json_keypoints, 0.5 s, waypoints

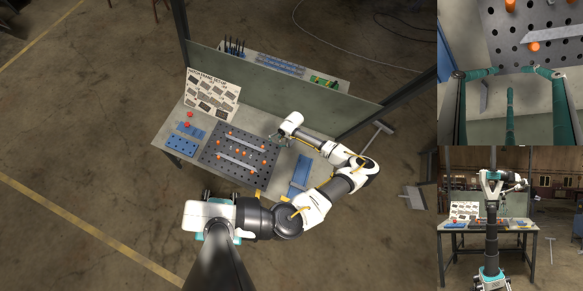R 524 -347 940, 0 0 -100, 84 55 1, 58, tips 0 -36 199, 31 18 200, -31 18 199. Base. Camera 30 -4 2042, 36 4 -93, 11 -99 -1
{"arm": {"points": [523.8, -347.8, 1060.5, 491.5, -368.9, 940.3, 556.9, -325.9, 940.7], "thumb": [0.0, -35.7, 199.4], "index": [30.7, 17.6, 199.5], "middle": [-30.9, 17.6, 199.4]}, "base": [0.0, 0.0, 0.000]}

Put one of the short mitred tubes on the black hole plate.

{"arm": {"points": [594.0, -490.7, 1025.2, 571.1, -522.6, 904.9, 619.3, -458.3, 905.5], "index": [31.6, 18.4, 199.5], "middle": [-31.8, 18.5, 199.4]}}
